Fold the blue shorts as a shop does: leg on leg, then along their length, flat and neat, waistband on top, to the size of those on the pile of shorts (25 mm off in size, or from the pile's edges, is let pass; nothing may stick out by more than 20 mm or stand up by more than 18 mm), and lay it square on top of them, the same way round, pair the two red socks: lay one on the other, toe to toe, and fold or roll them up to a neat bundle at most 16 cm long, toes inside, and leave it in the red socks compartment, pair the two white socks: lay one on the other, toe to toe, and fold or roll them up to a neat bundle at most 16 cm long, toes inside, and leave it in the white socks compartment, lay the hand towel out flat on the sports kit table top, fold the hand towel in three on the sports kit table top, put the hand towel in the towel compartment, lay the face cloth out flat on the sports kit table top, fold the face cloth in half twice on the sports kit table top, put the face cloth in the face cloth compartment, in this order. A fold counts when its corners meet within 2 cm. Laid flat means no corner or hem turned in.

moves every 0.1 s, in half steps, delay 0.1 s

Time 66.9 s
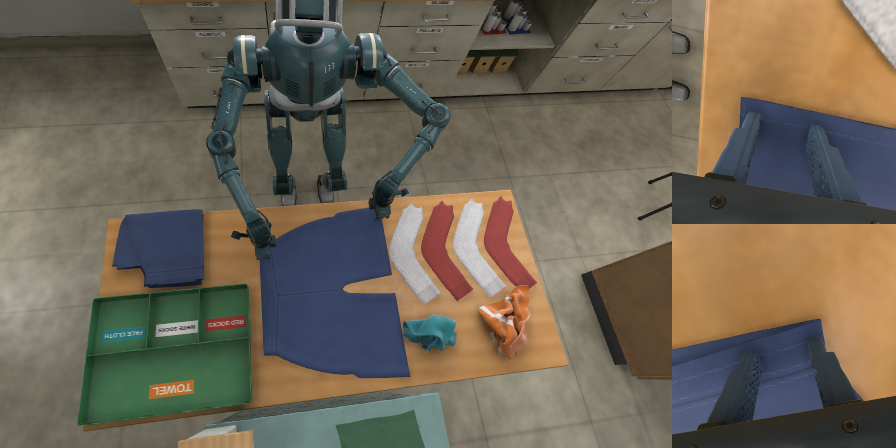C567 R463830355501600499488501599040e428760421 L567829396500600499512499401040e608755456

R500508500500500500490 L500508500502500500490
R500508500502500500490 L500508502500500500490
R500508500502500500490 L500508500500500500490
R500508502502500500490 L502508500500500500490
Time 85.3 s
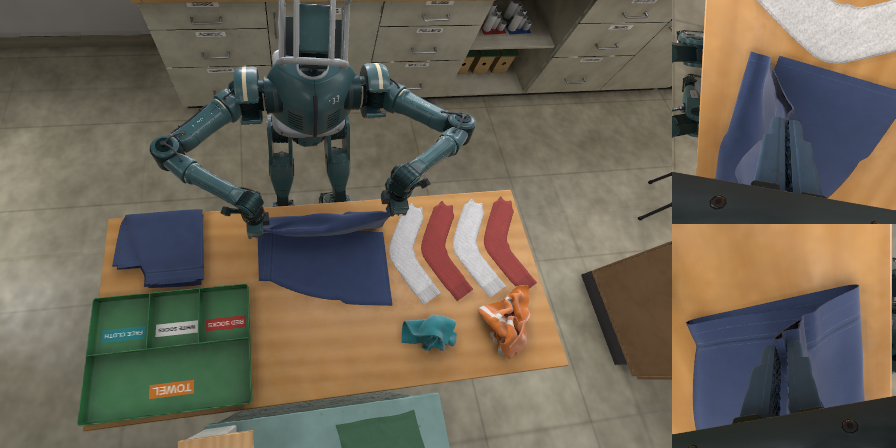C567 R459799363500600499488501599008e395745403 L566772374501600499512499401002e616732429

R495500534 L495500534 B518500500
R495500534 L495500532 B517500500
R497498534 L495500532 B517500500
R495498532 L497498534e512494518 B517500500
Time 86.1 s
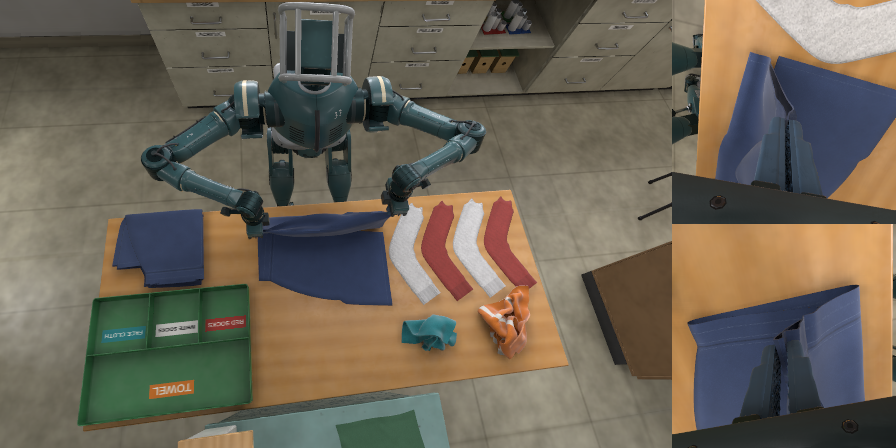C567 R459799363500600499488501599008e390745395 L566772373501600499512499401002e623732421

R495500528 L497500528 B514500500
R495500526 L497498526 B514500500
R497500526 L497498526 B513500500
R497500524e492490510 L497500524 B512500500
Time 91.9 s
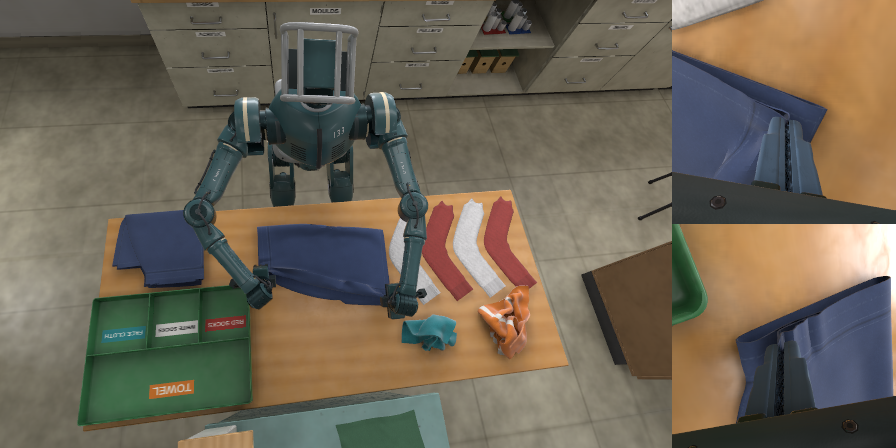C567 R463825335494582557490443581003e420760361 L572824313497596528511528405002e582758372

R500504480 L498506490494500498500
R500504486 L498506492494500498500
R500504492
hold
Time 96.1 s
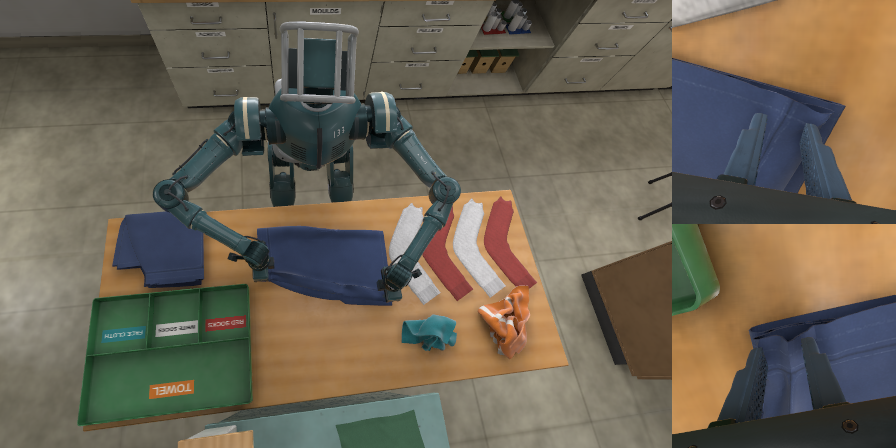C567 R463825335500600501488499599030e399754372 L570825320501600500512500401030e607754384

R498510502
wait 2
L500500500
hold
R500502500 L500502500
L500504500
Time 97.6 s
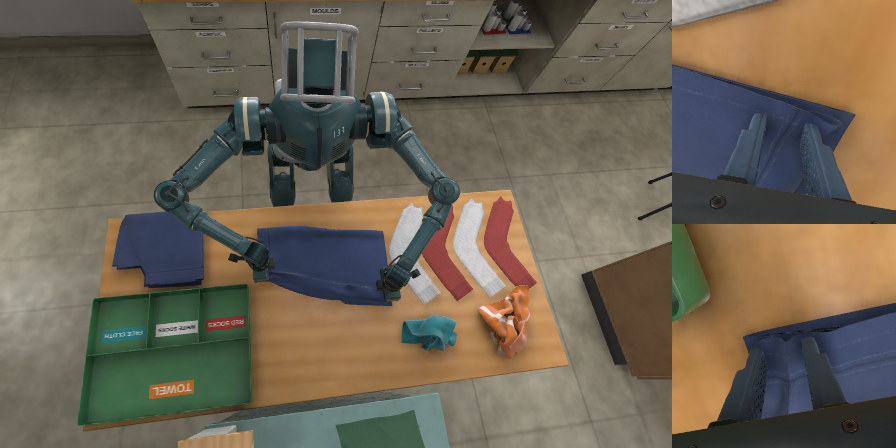C567 R463828335500600500488500599030e399756372 L570828320501600500512500401030e607755384

L500504500
hold
R500502502
hold
R500502500500500500490 L500500500500500500490
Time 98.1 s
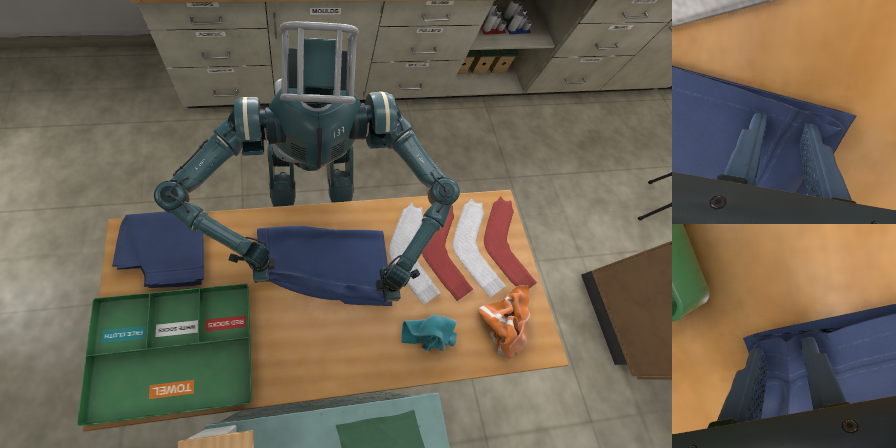C567 R463829335500600500488500599030e399756372 L570829320501600500512499401030e607756384

R500502500500500500490 L500502500500500500490
R500504500500500500490 L500504498500500500490
R500504500500500500490 L500504500500500500490
R500504500500500500491 L500504500500500500490
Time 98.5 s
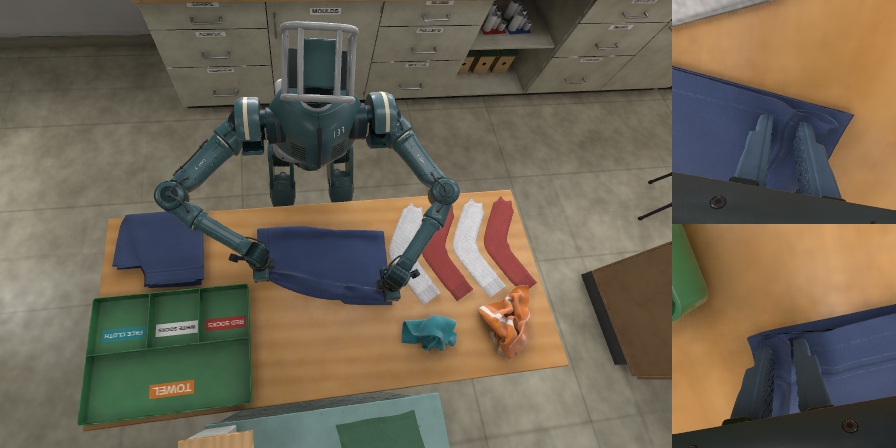C567 R463829335500600500488500599017e399756372 L570829320501600499512499401020e607756384

R500504500502500500494 L500504500500500500494
L500504500500500500495
hold
R498504500 L500504500
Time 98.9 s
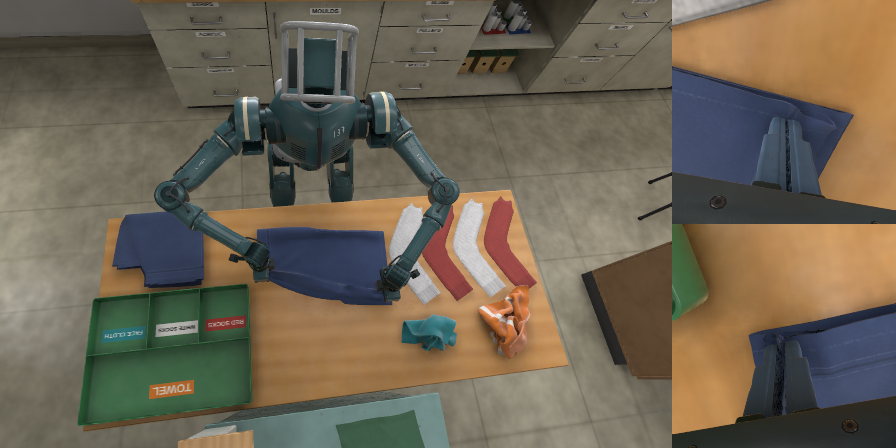C567 R463829335501600500488500599005e399756372 L570829320501600499512499401001e607756384

hold
R498504500500500500490 L500506500
hold
hold
hold
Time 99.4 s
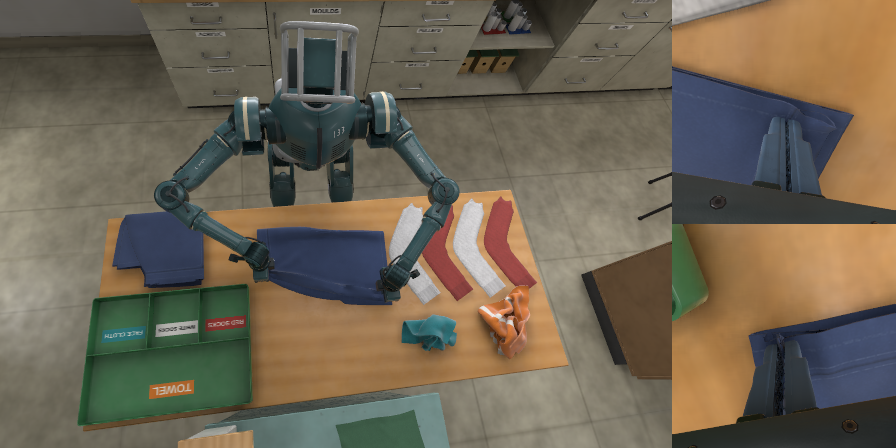C567 R463829335501600500488500599004e399756372 L570829320501600499512499401001e607756384

L500504500
hold
hold
hold
L500506500
R498506500
hold
R498504500 L500504500
hold
hold
L500506500
hold
hold
L500504500
hold
R498506500
L500506500
hold
R498504500
hold
L500504500
hold
hold
hold
L500506500
hold
hold
R500506500
hold
L500504500
R498504500
L500506500
hold
hold
L500504500
hold
L500506500
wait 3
R498506500 L500504500
hold
hold
L502492498
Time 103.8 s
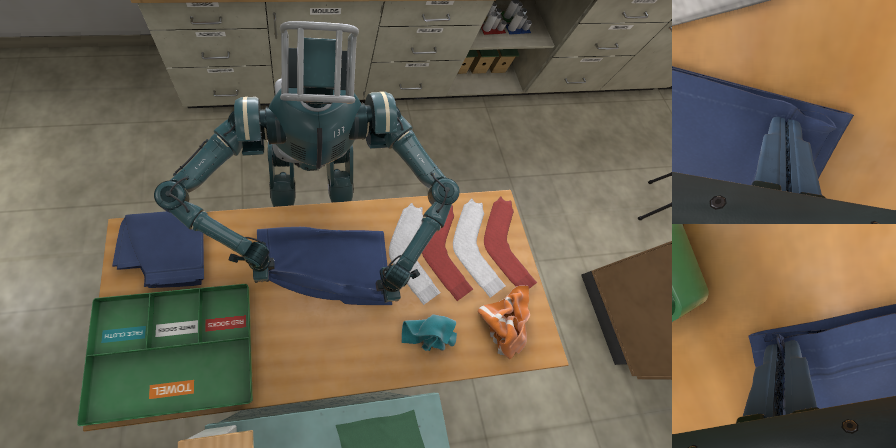C567 R463829335501600500488500599004e399756372 L570829320501600499512499401001e607756384

L504484498
L502486498
hold
hold
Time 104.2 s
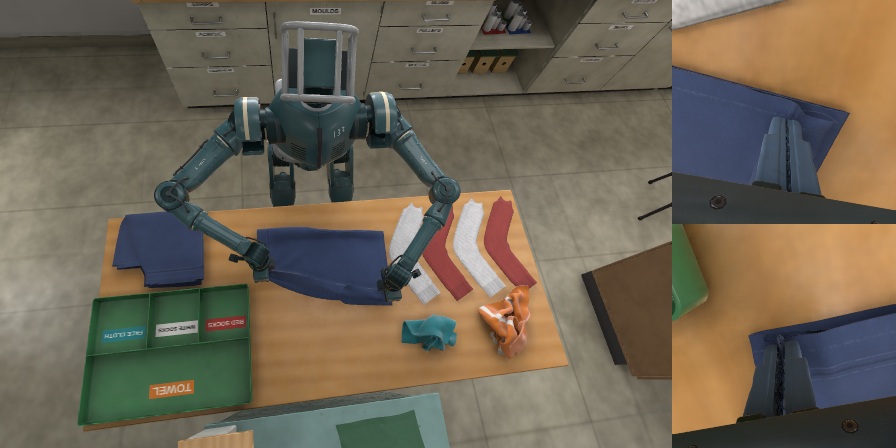C567 R463829335501600500488500599004e399756372 L571827320501600499512499401001e607755384

hold
L500500500500500500537
hold
hold
hold
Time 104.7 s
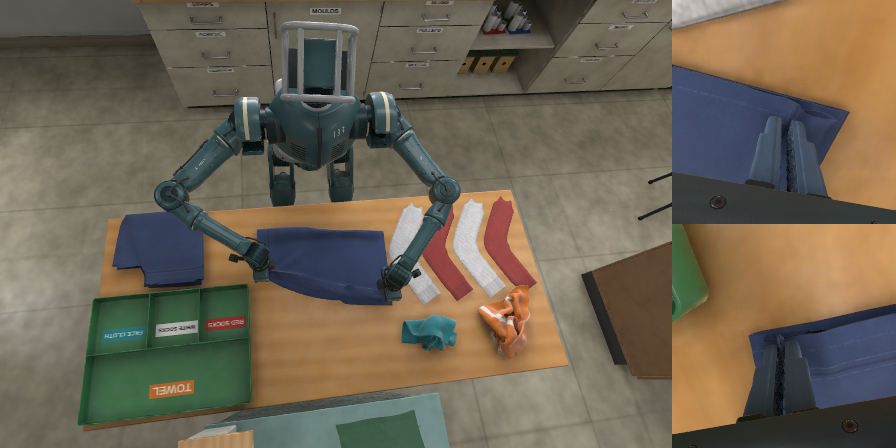C567 R463829335501600500488500599004e399756372 L571826320501600499512499401011e607755384

hold
hold
hold
hold
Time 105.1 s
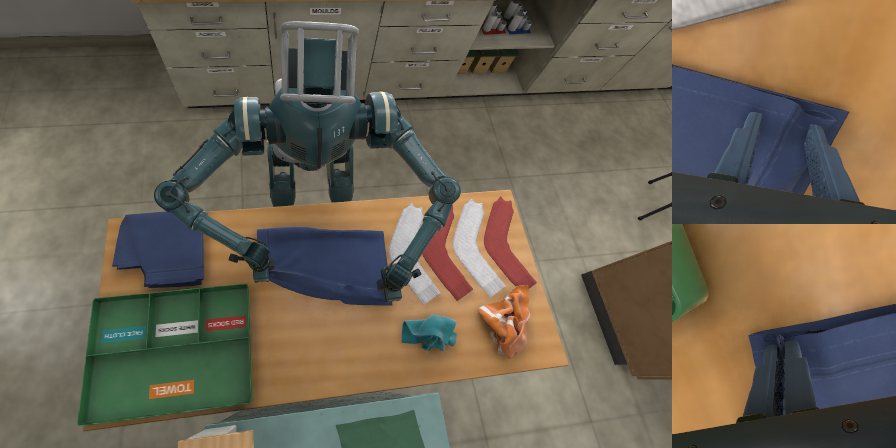C567 R463829335501600500488500599004e399756372 L571826320501600499512499401038e607755384

hold
hold
L500510498
L498518498
L498516500
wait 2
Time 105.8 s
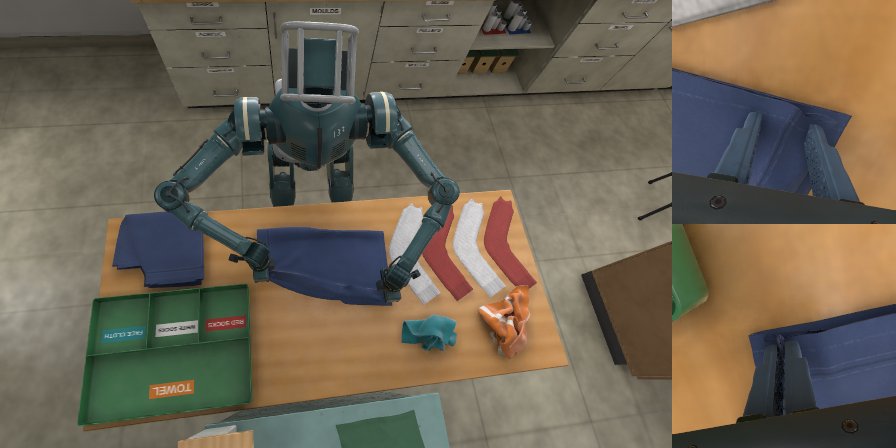C567 R463829335501600500488500599004e399756372 L571829320501600499512499401038e607756384

hold
hold
hold
L500506500
L500508500
hold
L498508500
hold
L500510500
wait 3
L498510500502500500490
L498510500502500500490
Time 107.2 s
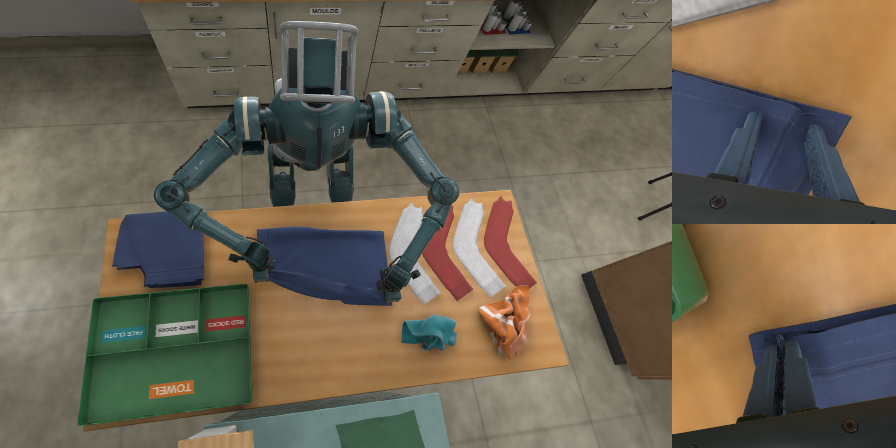C567 R463829335501600500488500599004e399756372 L571829320501600499512499401038e607756384

L500510500500500500490
L500510502500500500490
L500510502502500500490
L500510502502500500491
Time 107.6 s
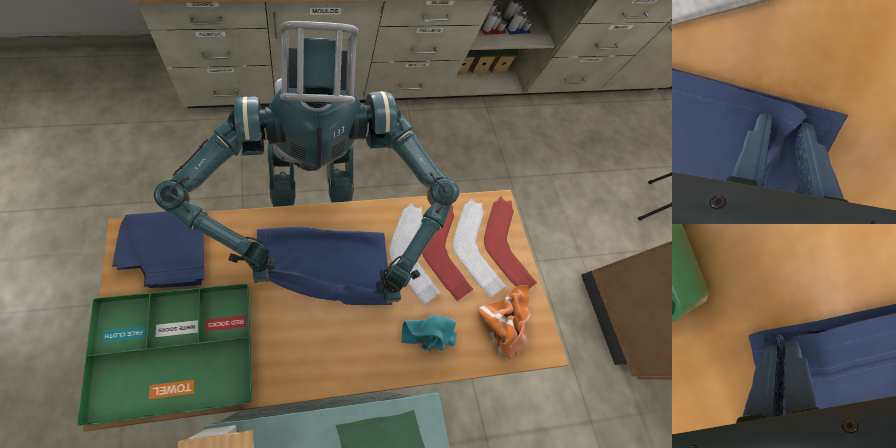C567 R463829335501600500488500599004e399756372 L570829320501600499512499401019e607756384

L500510502502500500492
L500510502500500500495
hold
hold
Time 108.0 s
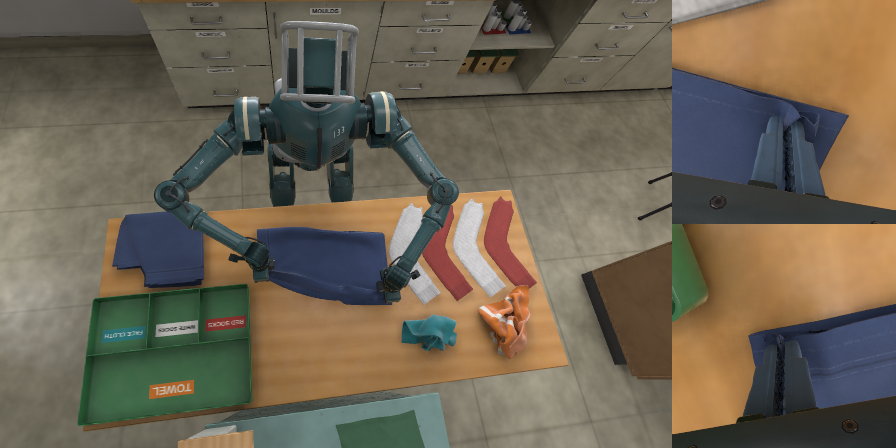C567 R463829335501600500488500599004e399756372 L570829319501600499512499401003e606756384

hold
hold
hold
hold
L500512502
hold
L500510504
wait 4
L500512502
hold
hold
L500510502
hold
hold
hold
L500510502502500500500
hold
hold
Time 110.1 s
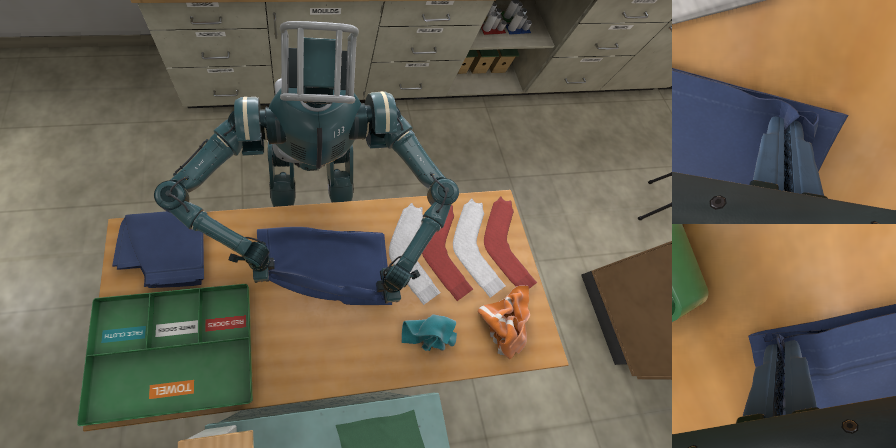C567 R463829335501600500488500599004e399756372 L570829319501600499512499401003e606756384

L500512502
hold
hold
L500510504
hold
hold
hold
L500512502
hold
hold
L500510502
hold
hold
hold
hold
hold
L500512502
hold
hold
L500510502
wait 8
R500494500 L498494504
R500482502 L498474506
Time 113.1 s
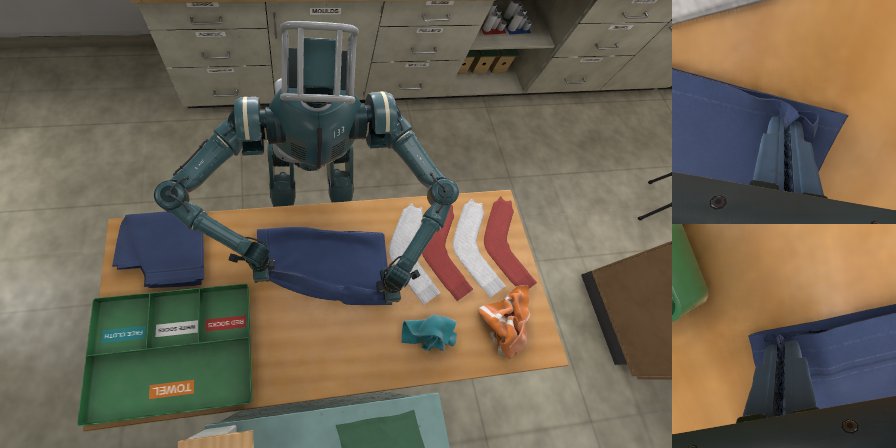C567 R463829335501600500488500599004e399756372 L570829319501600499512499401003e606756384

R500468504 L500452506
R500460506 L502436508
R500456508 L502434512
R498458510 L500436514
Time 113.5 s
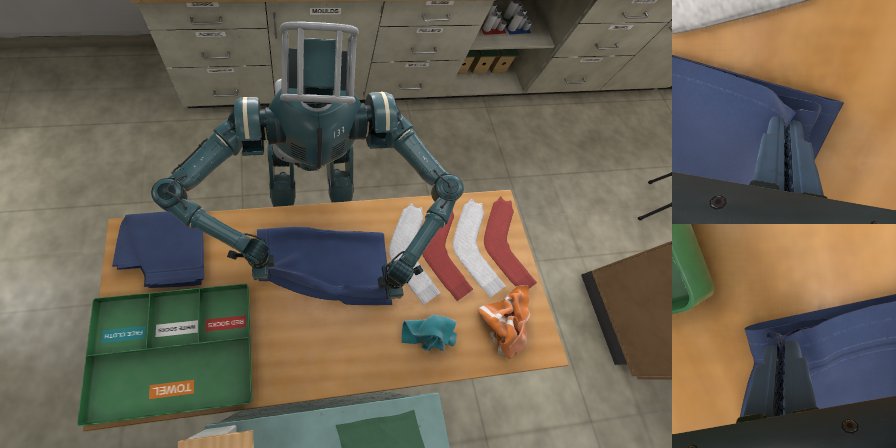C567 R463822336501600500488500599004e398754373 L570818321501600499512499401003e609752385

R496462512 L502438520
R496462512 L501440524
R498464514 L501440528
R500464518 L499440532
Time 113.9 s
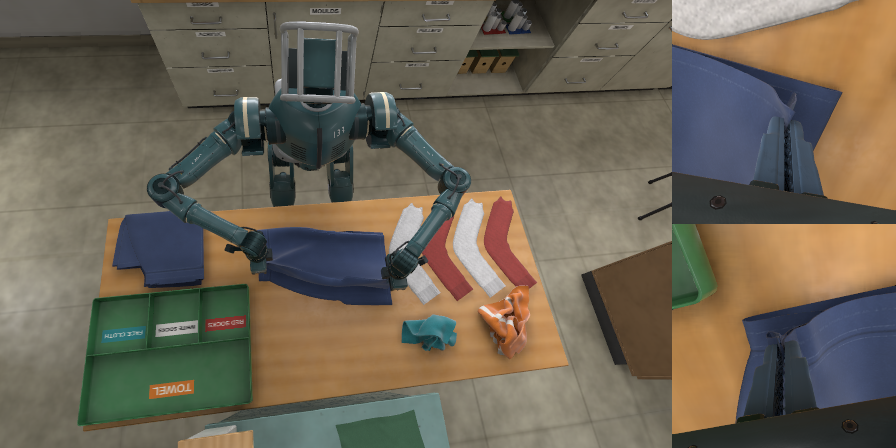C567 R462813339501600500488500599004e396751375 L571805326501600499512499401003e612746388

R500466520 L499442536
R500468520 L495444538
R498470520 L495446540
R497470522 L497450540
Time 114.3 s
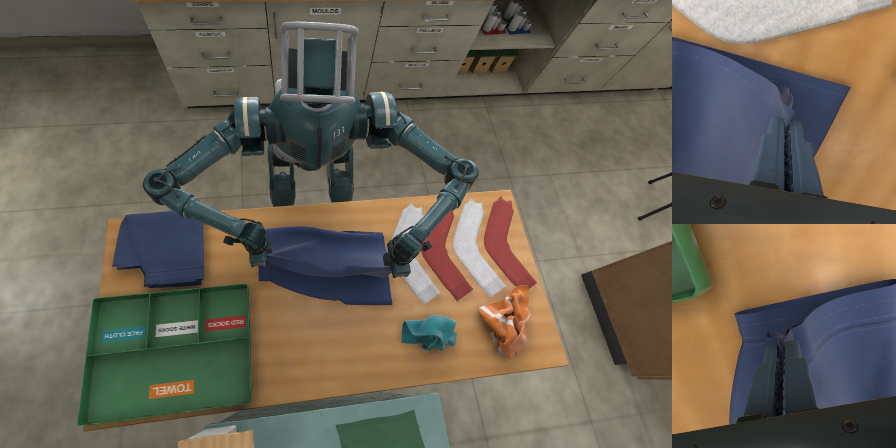C567 R462807343501600500488500599004e394748376 L570794332501600499512499401003e617741392

R497470524 L495448542
R497470524 L495448542e513470522
R497472526 L495450544e513474522
R495472528 L495452548
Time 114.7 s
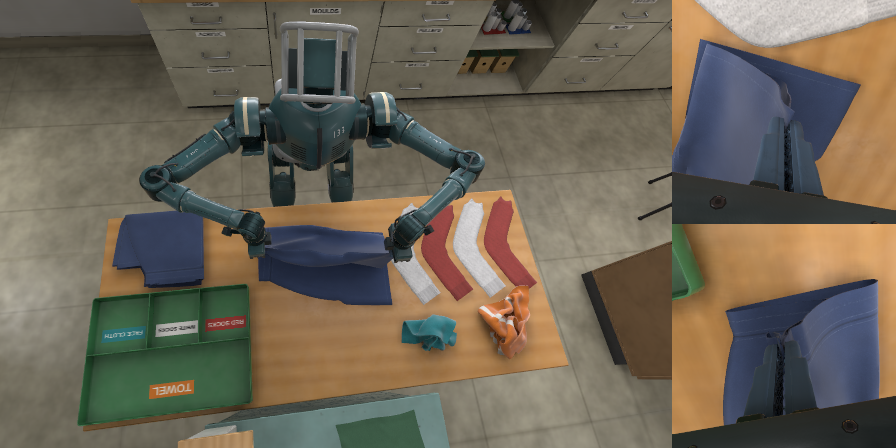C567 R461800348501600500488500599004e392746378 L569782342501600499512499401003e620736397

R495474530 L495454550
R497476534 L497456548
R499478532 L497462544
R497482526 L497468542
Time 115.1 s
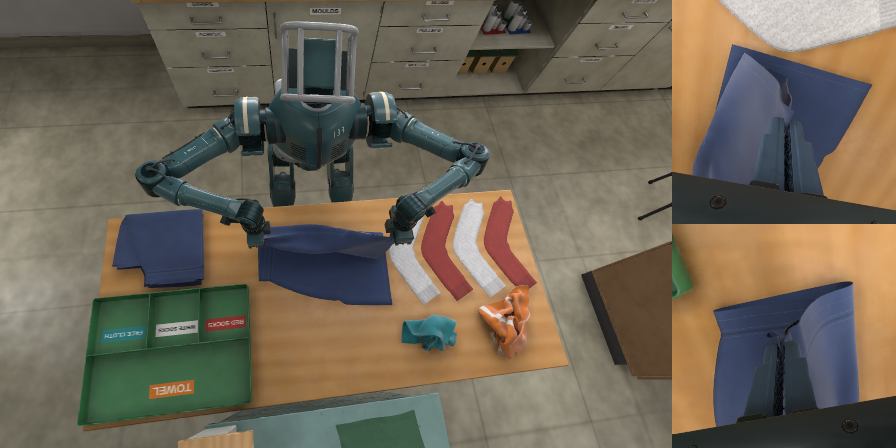C567 R461794355501600500488500599004e390744381 L568772352501600499512499401003e623732402

R495488522 L497476536
R496490518 L497482526
R498494510 L500490514
Re500490502
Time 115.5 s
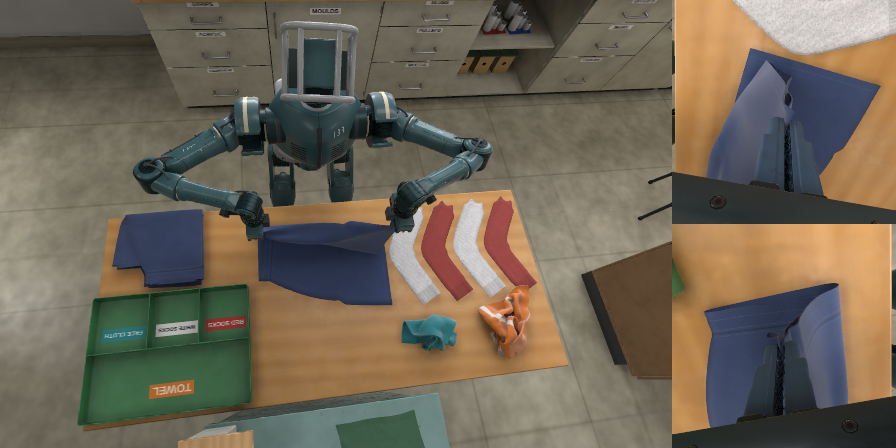C567 R460792359501600500488500599004e388743383 L568768359501600499512499401003e625731405

hold
hold
hold
hold
